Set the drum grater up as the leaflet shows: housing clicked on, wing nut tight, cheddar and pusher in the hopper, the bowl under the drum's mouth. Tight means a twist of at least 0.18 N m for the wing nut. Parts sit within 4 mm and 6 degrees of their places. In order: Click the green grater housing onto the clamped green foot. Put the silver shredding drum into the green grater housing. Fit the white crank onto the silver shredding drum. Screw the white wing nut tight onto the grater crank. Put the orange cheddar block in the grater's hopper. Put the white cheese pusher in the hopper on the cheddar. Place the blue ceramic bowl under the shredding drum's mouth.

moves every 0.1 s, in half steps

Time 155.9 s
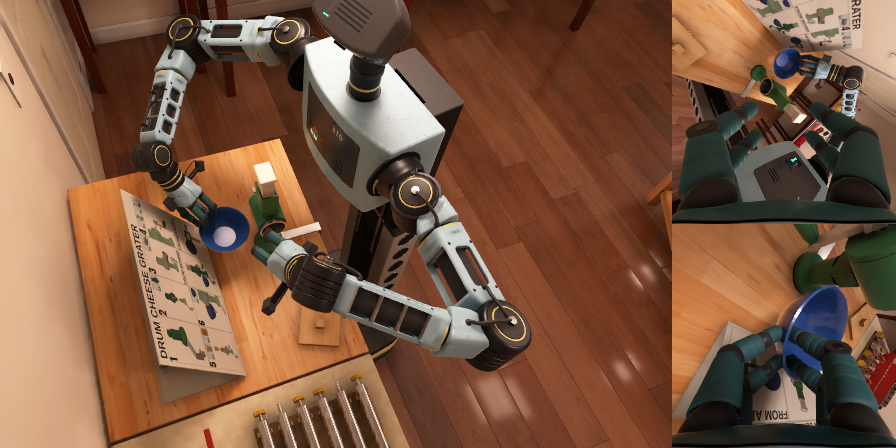C559 R446798428548586483576450458000t519493629i519508631m481508630r481493630e433729513 L492725369470576558422446531052t518534631i519465631m481466631r481534631e583708328

R569506367505468505500e481518343
R574514374505462503500e498524338
R582522385504454501500
R595532409501440496500
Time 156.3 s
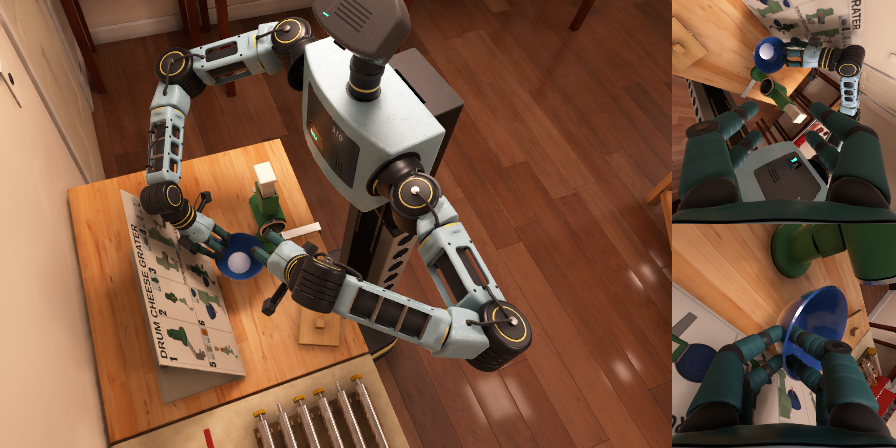C559 R457800410549587496583452473000t519493629i519508631m481508630r481493630e431732489 L492725369470576558422446531052t518534631i519465631m481466631r481534631e584707328

R606540436498426490500
R612540469492416481500
R611538496489414476500
R592536512487428476500
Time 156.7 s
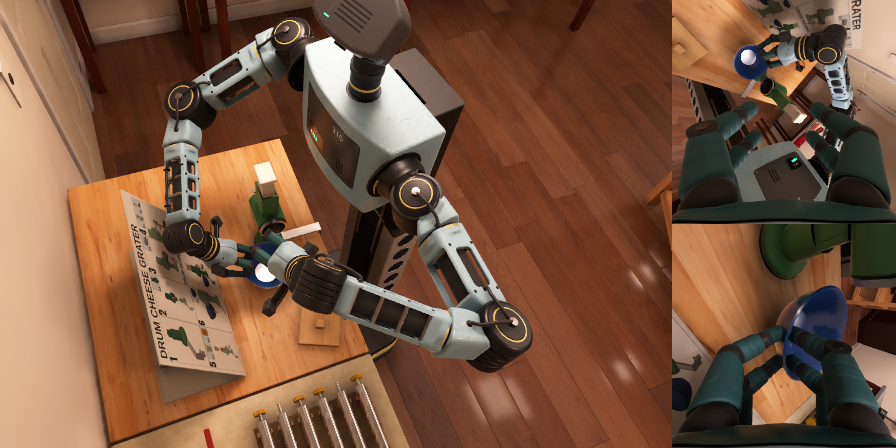C559 R473806404554583516582444510000t520493629i519508631m481508630r481493630e438738470 L492725368470576558422446531052t518534631i519465631m481466631r481534631e584707328

R568536518490444479500
R541532515494466487500
R522526510i501467477r501526484
R509516504
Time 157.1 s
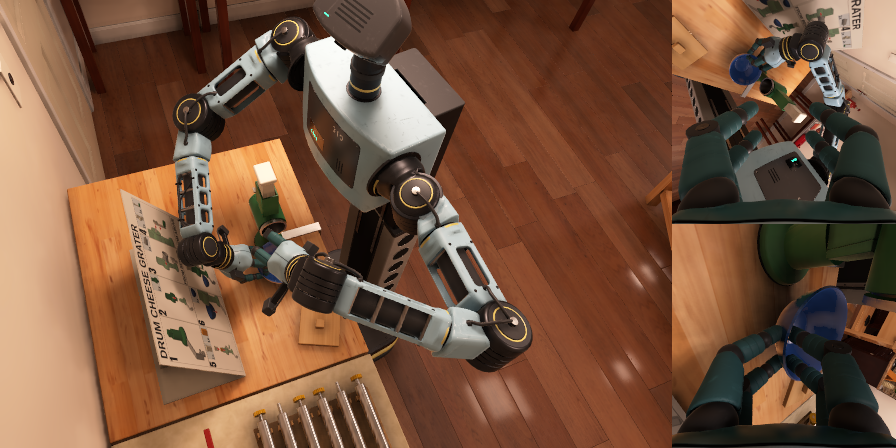C559 R480811406556579524574439527000t520493629i519508631m481508630r481493630e443742465 L492725369470576558422446531052t518534631i519465631m481466631r481534631e584707328

R503508504e501498494
hold
hold
hold
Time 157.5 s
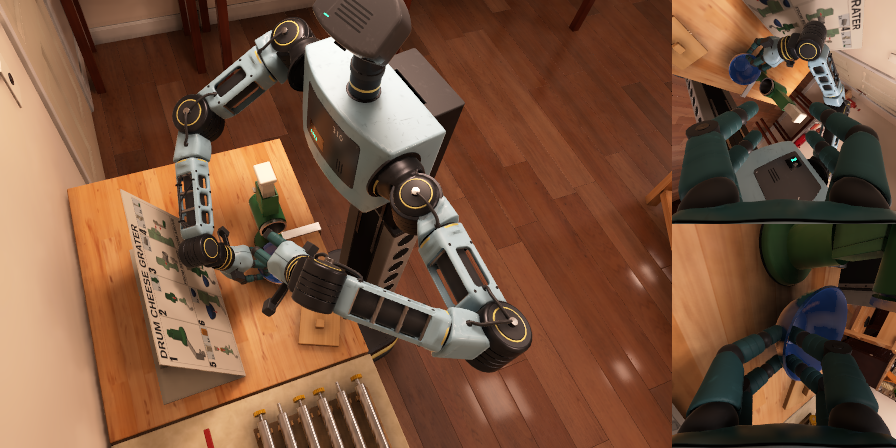C559 R480812406556579524574439528000t520493629i519508631m481508630r481493630e443742465 L492725368470576558422446530052t518534631i519465631m481466631r481534631e584707328

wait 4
R499498504
hold
hold
R501498504
hold
Rt498518491i501467476m501470480r501526485
hold
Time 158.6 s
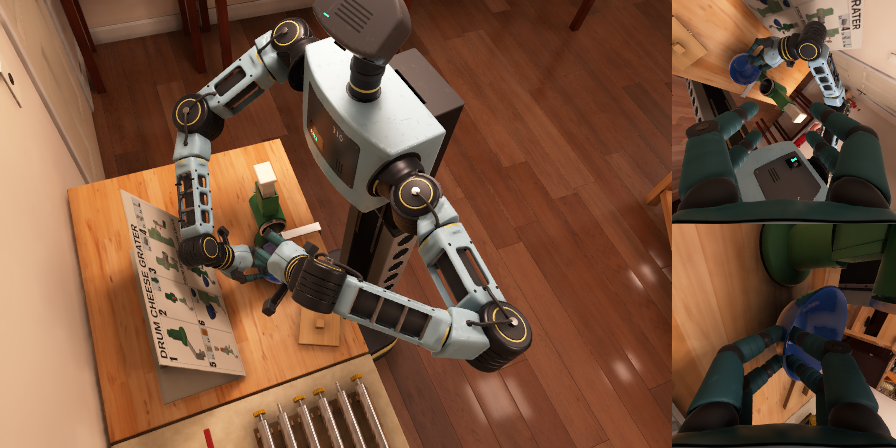C559 R480812407556579524574439528000t520493629i519508631m481508630r481493630e442742465 L492725369470576558422446530052t518534631i519465631m481466631r481534631e584707328

hold
R498498502500498498500i501467476m501471480r501526484
R496500503t499518490i501467476m501471480r501526484
R498504502i501467476m501471480r501526485
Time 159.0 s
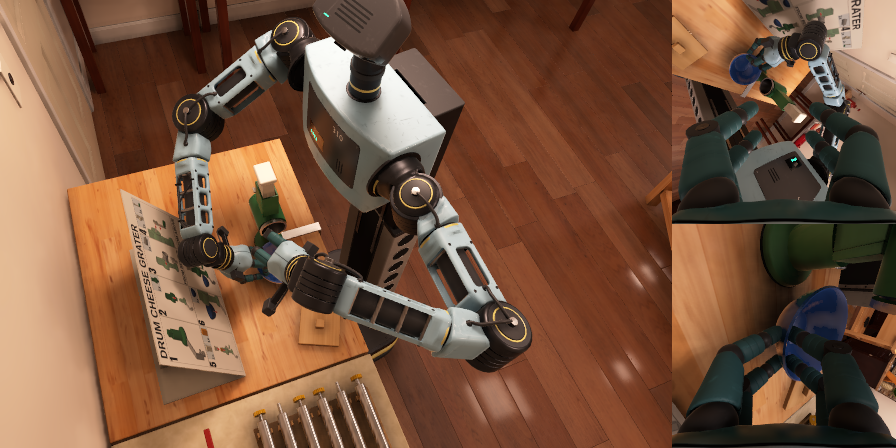C559 R479812407556579524574439528000t519493630i519507631m481508630r481493630e442742465 L492725369470576558422446530052t518534631i519465631m481466631r481534631e584707328

R500508502i501467476m501471480r501526485
R500514502i501467476m501471480r501526485
R500514502i501467476m501471480r501526485
Ri501467476m501471480r501526485
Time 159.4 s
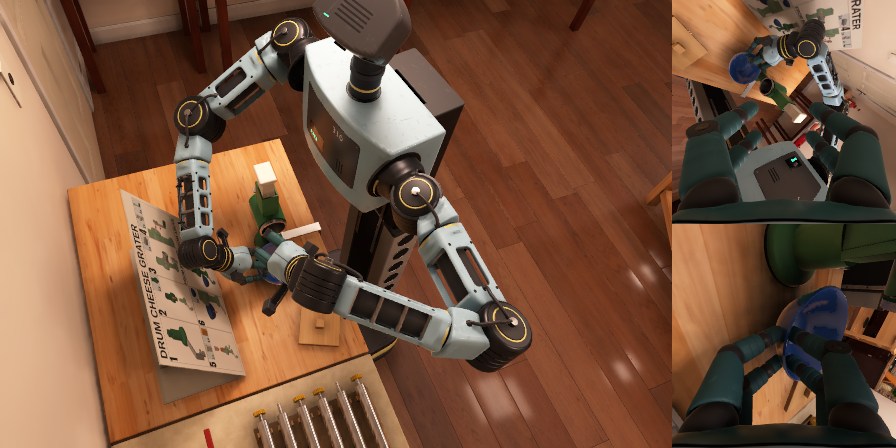C559 R479814406557579524574439528000t519493629i519508631m481508630r481493630e443743464 L492725368470576558422446530052t518534631i519465631m481466631r481534631e584707328

Ri501467476m501471480r501526485
Ri501467476m501471480r501525485
Ri501467476m501471480r501525485
Ri501467476m501471480r501525485
Ri501467475m501471480r501525485
R501500504t499509496i501481490m501484492r501513494
Rt500499500i500500501m500501500r500501500
